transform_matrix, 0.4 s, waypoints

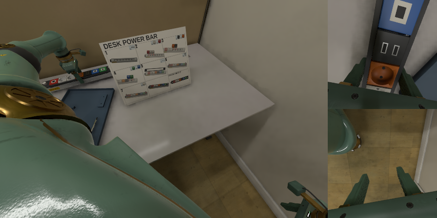R 346 -318 743, 0 0 -100, 96 -26 0, 58. L 303 786 781, 0 -1 -100, -49 -87 1, 60. Base. Head 37 56. Camera 178 45 1239, 45 34 -83, 60 -80 0
right matrix: 0.264 0.965 -0.004 0.346 0.965 -0.264 -0.003 -0.318 -0.004 -0.004 -1.000 0.743; gripper: 0.058
left matrix: 0.870 -0.492 -0.004 0.303 -0.492 -0.870 -0.008 0.786 0.000 0.009 -1.000 0.781; gripper: 0.060
base: 0.000 0.000 0.000
head: 0.650 0.970

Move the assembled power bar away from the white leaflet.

right matrix: 0.264 0.965 -0.004 0.346 0.965 -0.264 -0.001 -0.319 -0.002 -0.004 -1.000 0.743
left matrix: 0.870 -0.494 -0.006 0.303 -0.494 -0.870 -0.006 0.785 -0.002 0.008 -1.000 0.777; gripper: 0.050
